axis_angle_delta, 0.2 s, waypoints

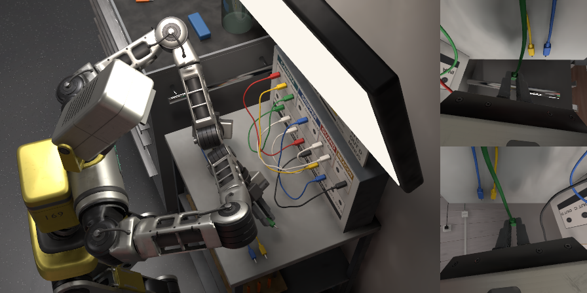R 451 -185 104, 41 -62 -67, 84 54 1, 12. L 413 181 77, 26 70 -67, -93 36 0, 12. Base. Camera 123 -915 1603, 15 54 -83, 96 -28 -1

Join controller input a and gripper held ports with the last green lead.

right position: -0.8 2.5 2.1; rotation: 0.00 0.00 1.00 9.5; gripper: 0.0
left position: -0.3 -0.2 0.8; rotation: 0.00 0.00 -1.00 9.0; gripper: 0.0
base: 0.0 0.0 0.0
